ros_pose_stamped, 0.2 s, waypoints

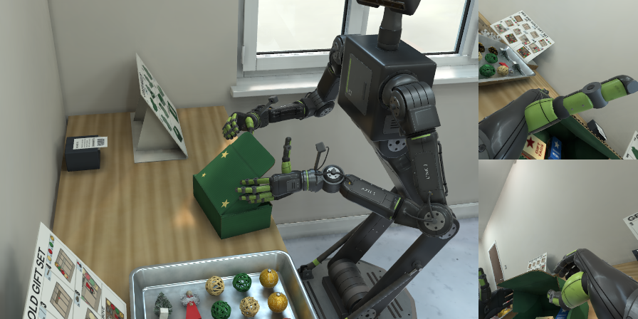R 437 -86 978, 15 97 -17, 83 -3 56, 33, tips 15 22 125, 21 71 126, 4 70 126, -13 71 121, -28 73 110. L 448 131 963, 65 -75 -13, -75 -66 -3, 96, tips 122 -1 32, 11 -104 124, 6 -141 114, -17 -140 103, -33 -121 88. Base. Camera 802 1416 1791, -20 -84 -51, -98 22 2
right_pose: {position: {x: 0.4365, y: -0.0861, z: 0.9777}, orientation: {x: -0.407, y: -0.646, z: -0.592, w: 0.256}}
right_gripper: {position: 0.0333}
right_thumb: {thumb_x: 0.0149, thumb_y: 0.0220, thumb_z: 0.1249}
right_index: {index_x: 0.0208, index_y: 0.0706, index_z: 0.1256}
right_middle: {middle_x: 0.0042, middle_y: 0.0700, middle_z: 0.1255}
right_ring: {ring_x: -0.0125, ring_y: 0.0707, ring_z: 0.1214}
right_little: {little_x: -0.0280, little_y: 0.0729, little_z: 0.1096}
left_pose: {position: {x: 0.4475, y: 0.1305, z: 0.9632}, orientation: {x: 0.679, y: -0.322, z: 0.606, w: 0.262}}
left_gripper: {position: 0.0960}
left_thumb: {thumb_x: 0.1220, thumb_y: -0.0008, thumb_z: 0.0318}
left_index: {index_x: 0.0106, index_y: -0.1040, index_z: 0.1236}
left_middle: {middle_x: 0.0059, middle_y: -0.1406, middle_z: 0.1138}
left_ring: {ring_x: -0.0166, ring_y: -0.1399, ring_z: 0.1028}
left_little: {little_x: -0.0326, little_y: -0.1214, little_z: 0.0878}
base: {forward: 0.0000, left: 0.0000, turn_left: 0.000}

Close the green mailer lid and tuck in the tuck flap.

right_pose: {position: {x: 0.4399, y: -0.0856, z: 0.9804}, orientation: {x: -0.349, y: -0.691, z: -0.586, w: 0.239}}
right_gripper: {position: 0.0324}
right_thumb: {thumb_x: 0.0149, thumb_y: 0.0228, thumb_z: 0.1249}
right_index: {index_x: 0.0208, index_y: 0.0704, index_z: 0.1256}
right_middle: {middle_x: 0.0042, middle_y: 0.0700, middle_z: 0.1256}
right_ring: {ring_x: -0.0126, ring_y: 0.0706, ring_z: 0.1215}
right_little: {little_x: -0.0279, little_y: 0.0728, little_z: 0.1096}
left_pose: {position: {x: 0.4474, y: 0.1303, z: 0.9632}, orientation: {x: 0.678, y: -0.322, z: 0.606, w: 0.262}}
left_gripper: {position: 0.0956}
left_thumb: {thumb_x: 0.1220, thumb_y: -0.0002, thumb_z: 0.0315}
left_index: {index_x: 0.0105, index_y: -0.1037, index_z: 0.1238}
left_middle: {middle_x: 0.0060, middle_y: -0.1406, middle_z: 0.1138}
left_ring: {ring_x: -0.0172, ring_y: -0.1404, ring_z: 0.1025}
left_little: {little_x: -0.0330, little_y: -0.1221, little_z: 0.0870}
